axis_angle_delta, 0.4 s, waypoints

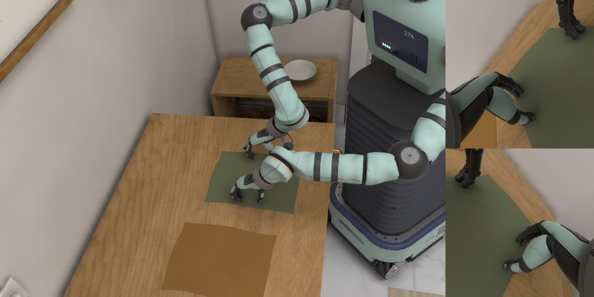R 555 -97 13, 1 0 -100, 69 -72 1, 43, tips 13 11 105, 18 66 105, 3 66 105. L 669 11 13, 1 0 -100, -69 72 -1, 42, tips 12 -11 105, 18 -66 105, 3 -66 105. Camera 1005 678 1004, -27 -64 -72, -84 52 -14

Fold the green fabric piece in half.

right position: 0.0 -0.1 -0.8; rotation: -0.98 0.01 0.22 0.3; gripper: 2.1; thumb: 0.0 0.6 0.0; index: 0.0 -0.8 0.0; middle: 0.0 -0.7 0.0
left position: 0.1 0.1 -0.7; rotation: -0.88 -0.13 0.45 0.2; gripper: 2.0; thumb: 0.1 -0.6 0.0; index: 0.0 0.8 0.0; middle: 0.0 0.8 0.0
